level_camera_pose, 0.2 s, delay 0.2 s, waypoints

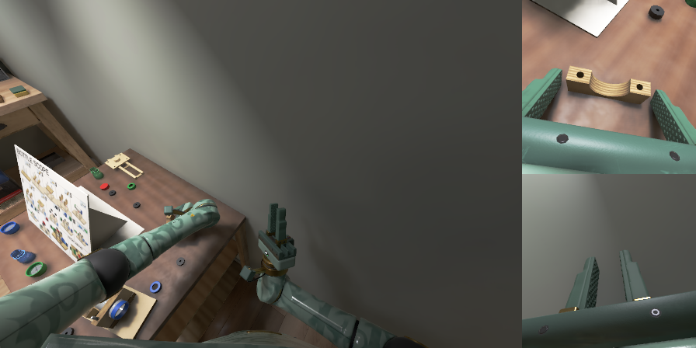R 39 409 252, 3 -80 60, 42 -53 -73, 26. L -343 667 354, -81 57 13, 15 -1 99, 103. Base. Head 3 48. Camera 1446, 0 74 67, 100 0 0
R510602313503420560542447427026 L414667339419557513515499599103 B500500500 E500500

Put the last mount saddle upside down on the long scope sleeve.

R510602313502420560542446427026 L415666339419557513515499599075
